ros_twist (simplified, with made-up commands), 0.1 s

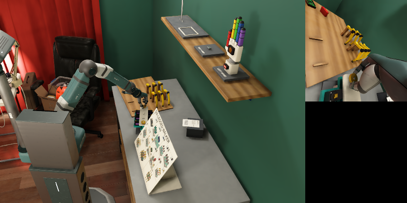R 481 -430 110, -8 -12 -99, 81 -58 1, 11, tips 9 28 124, 17 65 125, 6 45 63. Base. Camera -1068 -619 1258, 81 7 -58, 8 -100 0

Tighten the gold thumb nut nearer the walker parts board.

twist: {linear: {x: -0.001, y: -0.003, z: 0.002}, angular: {x: 0.24, y: -0.18, z: -0.40}}
gripper: {position: 0.000}
thumb: {thumb_x: 0.014, thumb_y: 0.004, thumb_z: -0.002}
index: {index_x: 0.000, index_y: 0.000, index_z: 0.000}
middle: {middle_x: 0.000, middle_y: 0.000, middle_z: 0.000}
cmd_vel: {linear: {x: 0.000, y: 0.000}, angular: {z: 0.00}}
